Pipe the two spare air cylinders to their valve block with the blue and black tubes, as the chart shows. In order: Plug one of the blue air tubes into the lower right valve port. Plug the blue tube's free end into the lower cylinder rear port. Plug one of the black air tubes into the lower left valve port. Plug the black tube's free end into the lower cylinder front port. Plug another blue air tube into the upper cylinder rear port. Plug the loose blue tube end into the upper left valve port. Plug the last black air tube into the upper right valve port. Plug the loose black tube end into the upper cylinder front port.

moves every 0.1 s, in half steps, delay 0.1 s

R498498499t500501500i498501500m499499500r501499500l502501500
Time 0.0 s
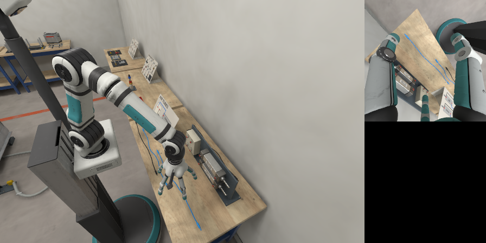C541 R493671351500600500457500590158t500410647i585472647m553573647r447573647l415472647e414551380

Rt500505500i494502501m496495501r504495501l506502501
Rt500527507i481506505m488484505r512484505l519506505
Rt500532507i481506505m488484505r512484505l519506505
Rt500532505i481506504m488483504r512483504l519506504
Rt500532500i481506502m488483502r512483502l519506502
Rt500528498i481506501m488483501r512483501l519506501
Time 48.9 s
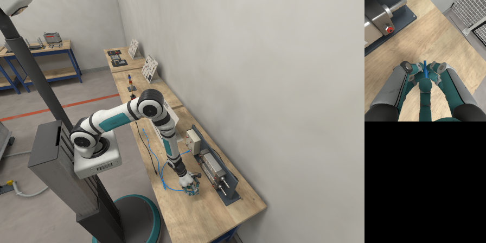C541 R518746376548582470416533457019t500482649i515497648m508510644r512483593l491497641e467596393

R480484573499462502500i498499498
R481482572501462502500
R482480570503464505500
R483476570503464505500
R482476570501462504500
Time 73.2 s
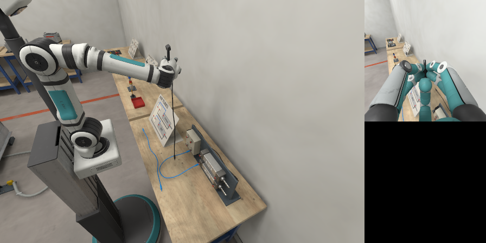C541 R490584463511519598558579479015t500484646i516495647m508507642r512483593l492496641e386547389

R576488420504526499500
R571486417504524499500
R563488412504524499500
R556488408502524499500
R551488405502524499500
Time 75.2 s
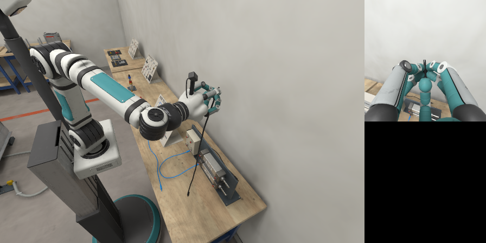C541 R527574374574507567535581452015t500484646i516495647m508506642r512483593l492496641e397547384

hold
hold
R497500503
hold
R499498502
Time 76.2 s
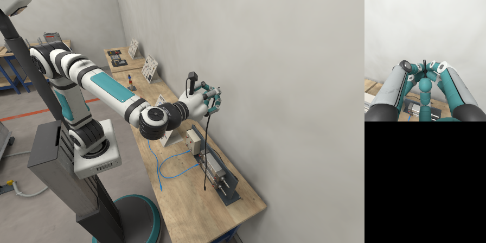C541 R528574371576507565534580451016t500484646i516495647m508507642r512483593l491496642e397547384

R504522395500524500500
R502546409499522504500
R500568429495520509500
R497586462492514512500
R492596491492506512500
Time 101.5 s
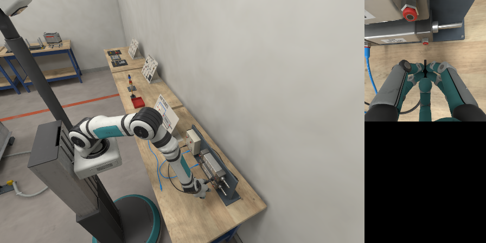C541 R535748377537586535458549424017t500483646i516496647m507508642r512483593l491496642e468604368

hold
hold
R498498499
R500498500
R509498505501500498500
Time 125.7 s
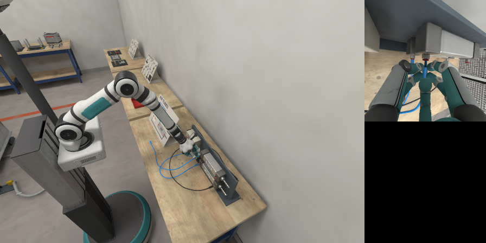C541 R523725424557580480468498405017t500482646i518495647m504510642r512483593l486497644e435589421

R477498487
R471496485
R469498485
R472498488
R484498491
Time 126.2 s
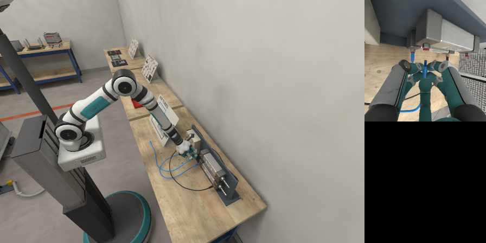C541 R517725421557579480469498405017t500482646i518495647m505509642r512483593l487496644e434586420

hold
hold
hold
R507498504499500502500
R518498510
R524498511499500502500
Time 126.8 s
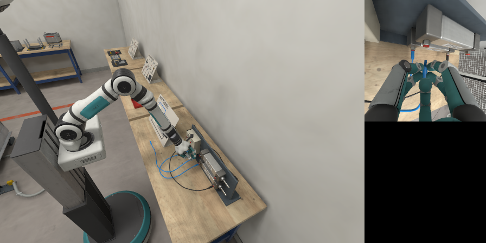C541 R517725421557580479468498405017t500482646i518495647m505509642r512483593l487496644e434586421

R522498511499500504500
R517496507
R511496505500498500500
R509498505
R512498503
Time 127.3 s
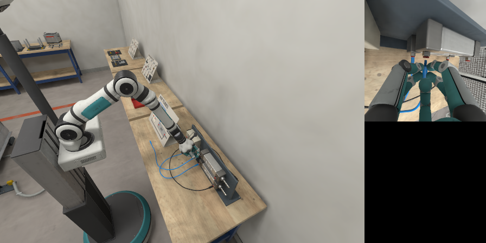C541 R522725424555581479469497405017t500482646i518495647m505509642r512483593l487496644e435588421

hold
hold
hold
hold
R495496496
R487496494
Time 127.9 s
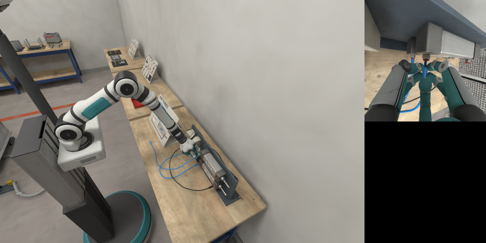C541 R523725424555581479469497405017t500482646i518495647m504510642r512483593l486497644e435589421

R479498487
R471498485
R469498485
R473498486
R482500490
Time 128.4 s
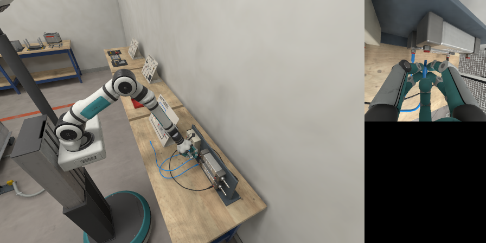C541 R518725422556581479469497405017t500482646i518495647m505509642r512483593l487496644e434586420

hold
hold
hold
R510498503
R519500506501500498500
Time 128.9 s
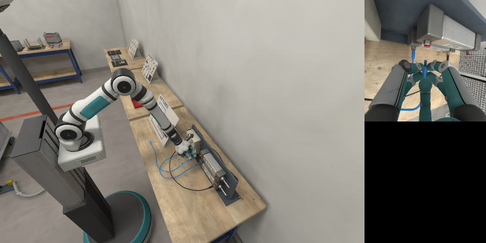C541 R516725421556581479469497405017t500482646i518495647m505509642r512483593l487496644e433585420

R523502507
R523502507501500498500
R519498506
R513498504
R510498503
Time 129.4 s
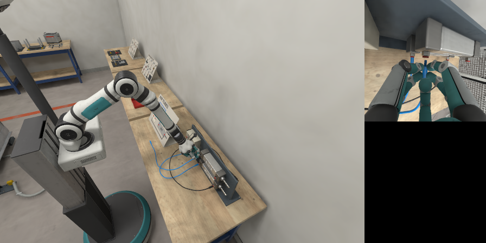C541 R522725423556580479469497405017t500482646i518495647m505509642r512483593l487496644e435588421

R509498505
R506498502
hold
R501498498
hold
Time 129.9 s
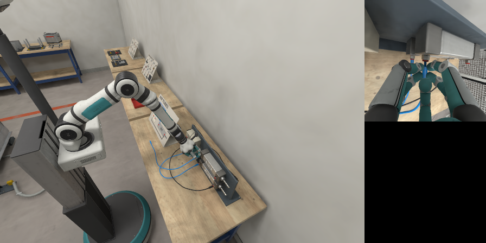C541 R524726424556580480469497405017t500482646i518495647m505509642r512483593l487497644e436589421

hold
R500496500
R501494502
R505494504
R508496502
R506498502
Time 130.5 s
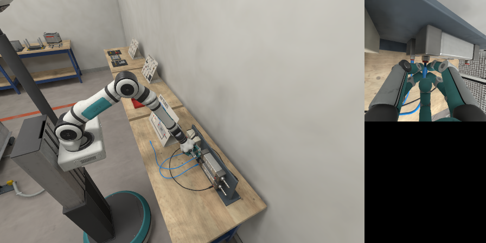C541 R524725425556580479469497405017t500482646i518495647m504510642r512483593l486498644e436589422

hold
hold
Rt500495500i504498500m505506500l493497500
hold
Rm505506500l492496499
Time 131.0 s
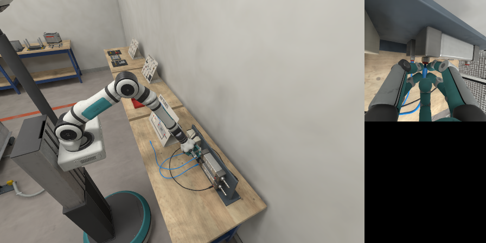C541 R525725425556580479469497405020t500480646i518495646m505511641r512483593l483497644e436589422

Ri506497502m505507500l495498500
Ri509495503m503504500l499500500
Ri511493504m501502500l502501501
Ri512492504
Ri512491505
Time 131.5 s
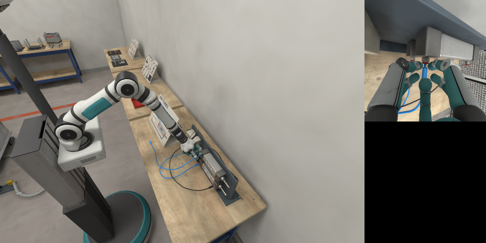C541 R524725425556580479469497405027t500477646i521494646m510518641r512483593l479495644e436589422

Ri505497502m500499501
Ri496502499m500498502l502500501
Ri494503499l501500501
hold
Rm500499501l501499500
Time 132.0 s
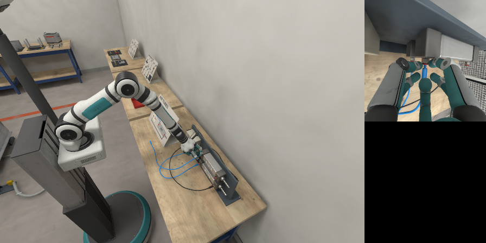C541 R525725425557580480469498405026t500477646i524491648m510517643r512483593l480496645e436590422

R491502495m500499502
R486506492i497502499l501499501
R484508489
R483510489
R484508489
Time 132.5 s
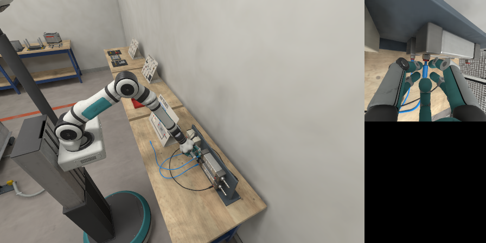C541 R523726424557580480469498405026t500477646i523492648m510516645r512483593l481495646e436589421

R486504492
R489502495i497501499
hold
Ri496502499
hold
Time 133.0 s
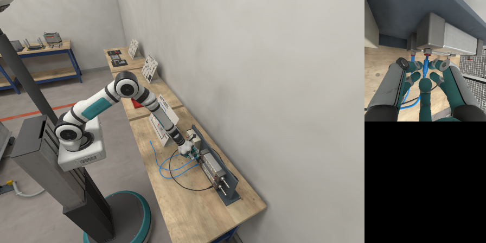C541 R521727423557580479469498405026t500477646i521494648m510516645r512483593l481495646e436589421

Rm496493500l508502500
Ri497501499m491486490l516505490
Ri497501499m491486490l516505490
Rm491487489l516505489
Rm491487488l515505489
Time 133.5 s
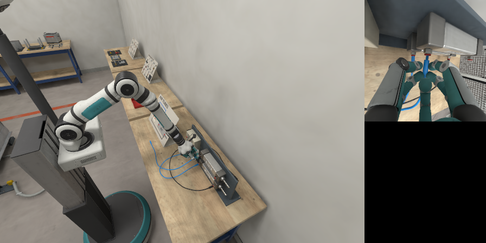C541 R520727423557580479469497405019t500477646i520496648m506507641r512483593l490496642e436589421

hold
Rl514506489
Rm490489489
Rm490490490l513507490
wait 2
R502496499
R505492497
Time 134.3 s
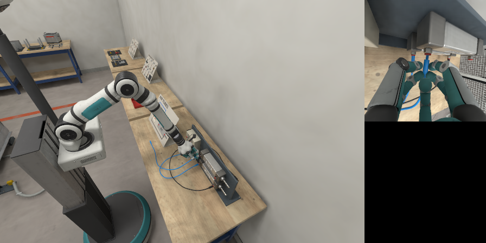C541 R520727423556580479469497405019t500477646i520496647m506506640r512483593l491496642e436589421

R510492501
R513494506
R516494509
R518494510
R520492510i500499500l515504490
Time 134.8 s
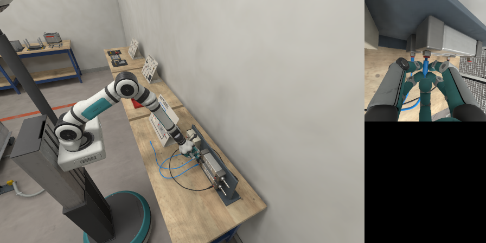C541 R522727423556580479469497405019t500477646i519497647m504508640r512483593l490497642e436590421

R520494510m494486489l517502489
R521494508l518500489
R521496508
hold
hold
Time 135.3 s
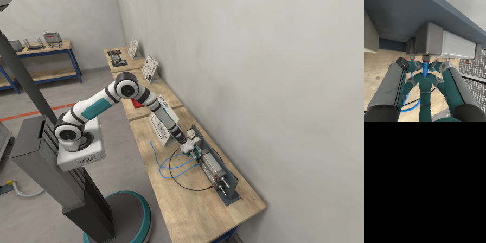C541 R524726424556580479469497405020t500477646i519497647m503510640r512483593l488500642e436591422

R512496503
R504498499
R501500496
R497500495
R493500494
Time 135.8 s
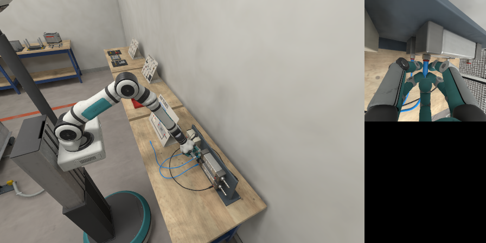C541 R523727424556580479469497405019t500477646i520496647m505508640r512483593l490497642e436590421

R490500493
hold
R495498496l513506490
hold
Rl512508490
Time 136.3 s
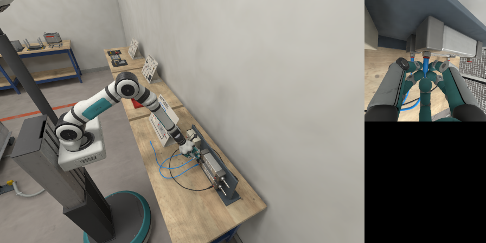C541 R522727423556580480469497405019t500477646i520496647m508504639r512483593l493493641e436589421

Ri500501500m503505501l497499499
Ri500499500m504507500l492498500
Rm504507500l492499500
Ri500499500m504507500l492499500
Rm506509502l491497501
Rm505506502l494497501
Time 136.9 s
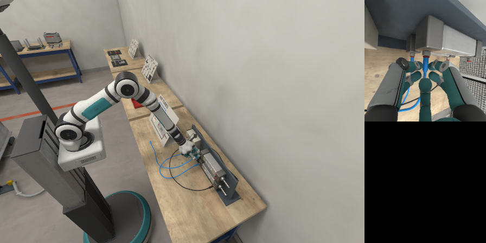C541 R522727423557580479469497405024t500477646i520496648m512511639r512483593l485492640e436589421

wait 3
Ri499500499
hold
hold
R493472510
R484446525
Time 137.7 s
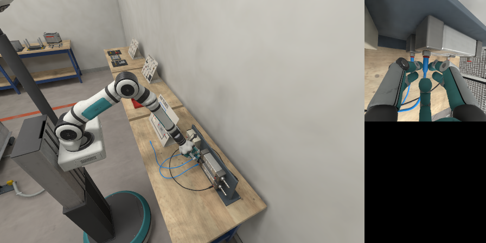C541 R522725424556580480469498405028t500477646i520496647m516516641r512483593l480489641e435588421

R461444540496494499500m499500502l500501502
R440466547490488497500i501499500m496499502l502503502
R428500545488484497500i501498500m495498502l503504502
R428530539491480495500m496498502l502504502
R431544536497474495500i501498500m498499502l500502502
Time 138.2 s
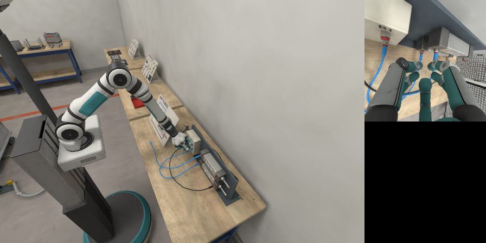C541 R509719434560577480478492403027t500477646i520494647m513516643r512483593l481492644e427580426

R438542534501472496500m500501503l499501502
R440536532502470499500m500501502
R438534532506468500500l500500501
R438532532510468503500
R440528532511468505500
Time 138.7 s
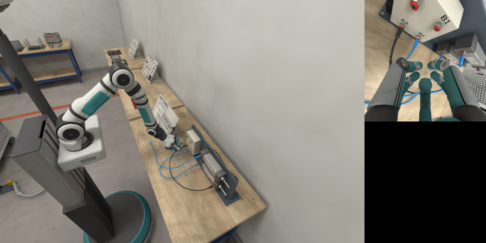C541 R492730444565576499505494400027t500477646i521493647m512516646r512483593l480493646e427583432

R442524533512466510500
R443524531513466512500
R443522531513466512500
R445522530512466514500
R451520531514466517500
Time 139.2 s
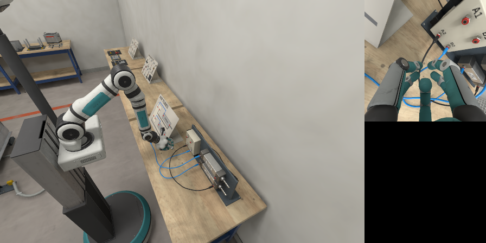C541 R476737454554580525534506406027t500477646i521493647m512516646r512483593l481493646e429585432

R453520532512466516500
R453520532512468516500
R455520532509468517500
R455516532507466519500
R454514534505466518500
